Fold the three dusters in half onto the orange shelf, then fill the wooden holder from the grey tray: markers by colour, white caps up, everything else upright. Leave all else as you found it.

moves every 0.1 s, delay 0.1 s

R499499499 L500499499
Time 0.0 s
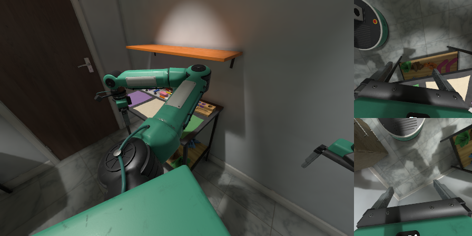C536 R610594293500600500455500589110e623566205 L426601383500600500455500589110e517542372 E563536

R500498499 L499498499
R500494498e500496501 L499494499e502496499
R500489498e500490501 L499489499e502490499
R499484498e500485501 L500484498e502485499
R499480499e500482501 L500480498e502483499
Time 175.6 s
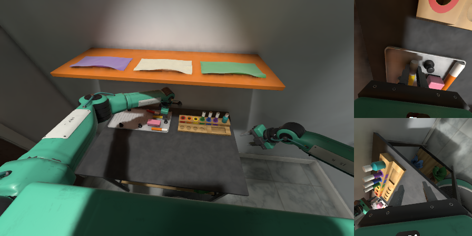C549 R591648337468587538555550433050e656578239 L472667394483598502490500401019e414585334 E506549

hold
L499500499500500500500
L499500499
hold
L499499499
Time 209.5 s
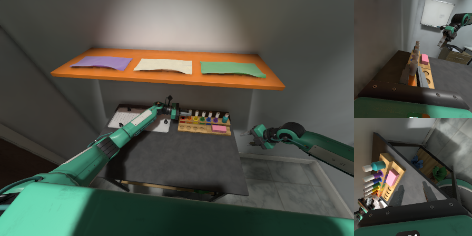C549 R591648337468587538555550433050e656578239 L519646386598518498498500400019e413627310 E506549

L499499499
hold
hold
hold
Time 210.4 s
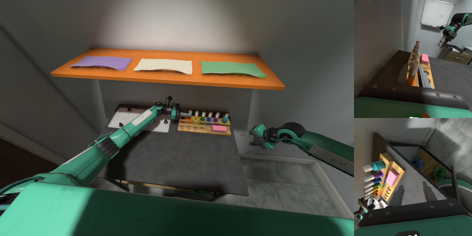C549 R591648337468587538555550433050e656578239 L519646386598518498498500400033e413627309 E506549

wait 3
L494498499
L488497499
L480496499
L476495499
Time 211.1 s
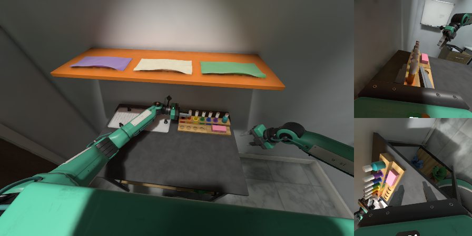C549 R591648337468587538555550433050e656578239 L516645386598518498498500400033e410627309 E506549

L474496500500500501500
L476498501501501503503
L479501501501502508500
L481503501501503513495
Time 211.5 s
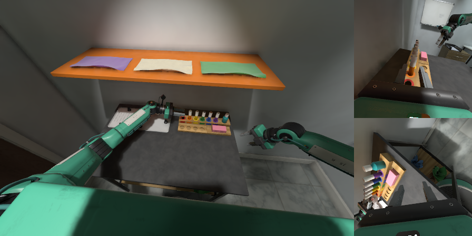C549 R591648337468587538555550433050e656578239 L506645386598521498498500400036e403625308 E506549

L482504502502503516500
L481504503502504517500
L481504502502504518500
L481504502502503518500
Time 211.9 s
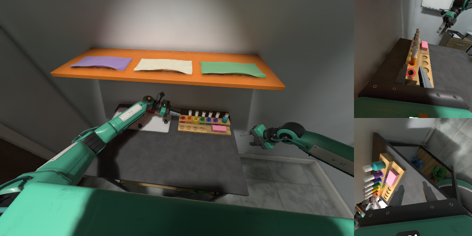C549 R591648337468587538555550433050e656578239 L499647387590543494493501400031e398615314 E506549

L481506502502503517500
L481505503502504517503
L480505504502504517500
L480505504502503517494
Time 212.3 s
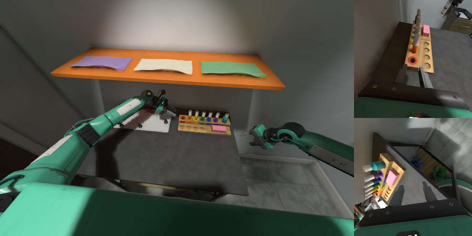C549 R591648337468587538555550433050e656578239 L492649389576564491487502401034e395607318 E506549

L480506504502503517500
L480505504502503517500
L480505506503503517500
L480505507503503517500
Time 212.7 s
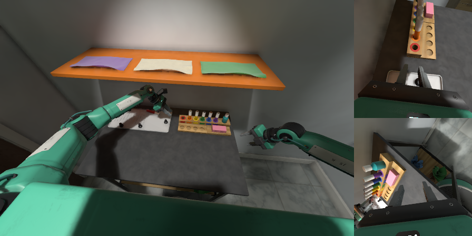C549 R591648337468587538555550433050e656578239 L483652391558581491483501401028e395600322 E506549

L480505507504504517500
L480506507504504517500
L480505508505503517500
L480504509505503517500
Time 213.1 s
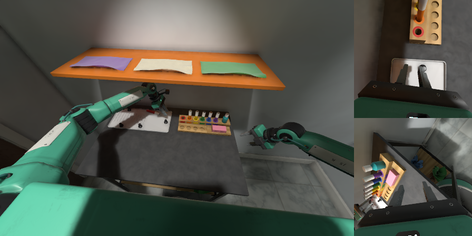C549 R591648337468587538555550433050e656578239 L475655394537593493478501403028e397594326 E506549

L479505510505503517500
L479506510504503516500
L480506510504504516500
L480506510505504517500
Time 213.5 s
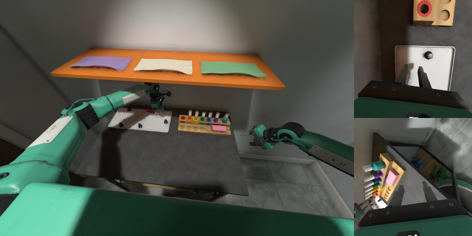C549 R591648337468587538555550433050e656578239 L467657399514599498473501404028e401589329 E506549

L479505510505503517500
L480505510505503516500
L483503509504502513500
L488502506503502510500
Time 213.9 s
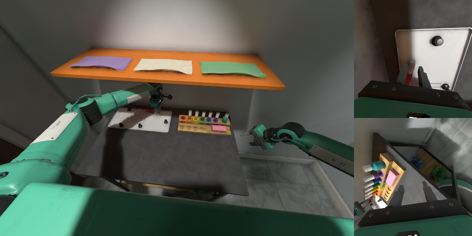C549 R591648337468587538555550433050e656578239 L459660403490599504468501405028e405586331 E506549

L493501503
hold
L498499499500500500500
hold
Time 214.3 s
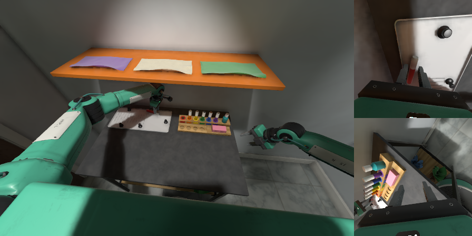C549 R591648337468587538555550433050e656578239 L457660405484599506467500406028e406586332 E506549

hold
L499502499
L498506499500501500500
L498511498
L499513498500502500500
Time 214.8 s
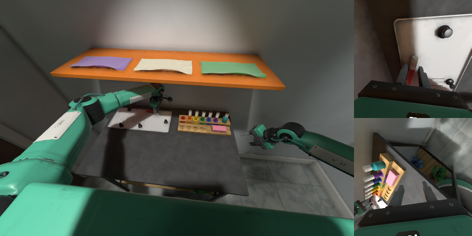C549 R591648337468587538555550433050e656578239 L456662405484599506466500406028e406587332 E506549

L499512498
L499509499500501501500
hold
hold
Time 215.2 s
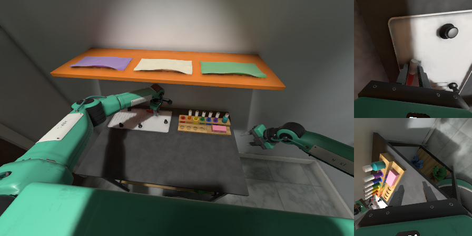C549 R591648337468587538555550433050e656578239 L456667404483598506464499407028e408589331 E506549

hold
L499499499
hold
L499499499500500499493
hold
L499499499500500500493
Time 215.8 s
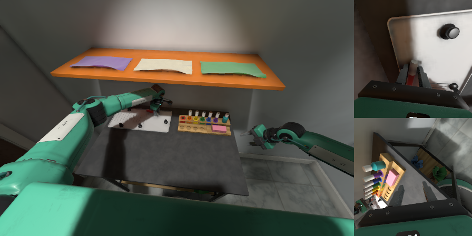C549 R591648337468587538555550433050e656578239 L456667404484598506464500407021e407589331 E506549

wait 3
L499499499500500500493
hold
hold
L500495499
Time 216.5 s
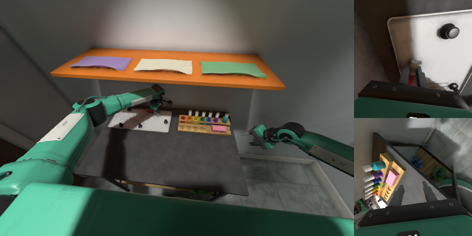C549 R591648337468587538555550433050e656578239 L456667404483598506464499407019e408589331 E506549

L500489499
L500482500
L500478499500500499500
L502478497499499497500
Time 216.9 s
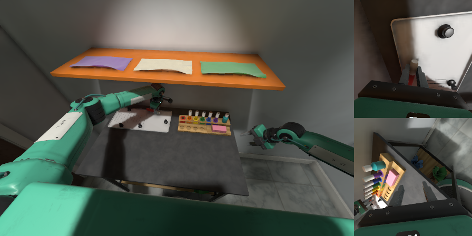C549 R591648337468587538555550433050e656578239 L457661404484598506464500407019e406586332 E506549

L505480494498499494500
L510483493497498490500
L514486491496497486500
L514488489496497484500
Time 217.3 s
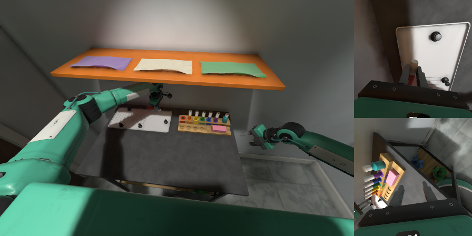C549 R591648337468587538555550433050e656578239 L461654402497600502467501406019e402585331 E506549

L514487488496497483500
L515487488495497483500
L516487488495497483500
L516487490495497483500
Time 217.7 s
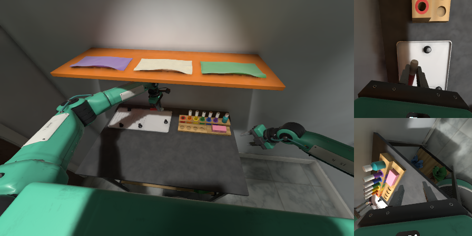C549 R591648337468587538555550433050e656578239 L468649397520598496471502404019e397587328 E506549

L516487491495496483500
L516488491495496483500
L516488490496497483500
L515488490496497483500
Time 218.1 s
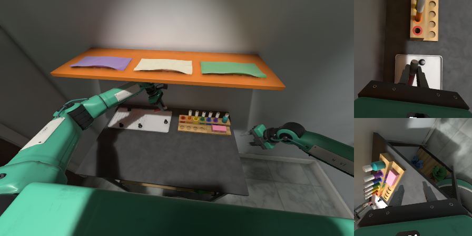C549 R591648337468587538555550433050e656578239 L475644394543590491477502403019e393591325 E506549

L516487491495497483500
L516488492495497483500
L517489493496497483500
L517490493497496483500
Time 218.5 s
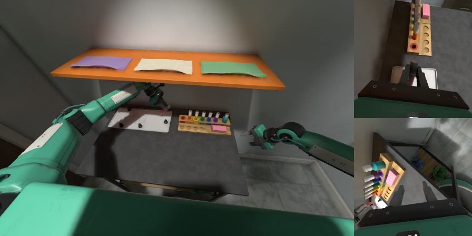C549 R591648337468587538555550433050e656578239 L482639391564576488481500402019e391597322 E506549

L518491494498496483500
L519492494499496483500
L519492495499496483500
L519493496498496483500
